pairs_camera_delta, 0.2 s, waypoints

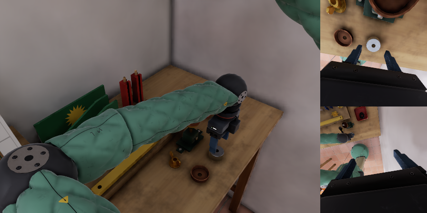R 397 -477 543, 2 77 64, 63 -50 59, 110. L 190 115 792, 2 77 64, 65 -49 57, 66. Camera 668, -2 -77 -64

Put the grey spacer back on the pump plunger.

R: position x=+1 y=+0 z=-1 rotation rx=+0.0 ry=-0.1 rz=+0.0 | L: position x=+0 y=+11 z=+9 rotation rx=+0.1 ry=+0.0 rz=+0.0
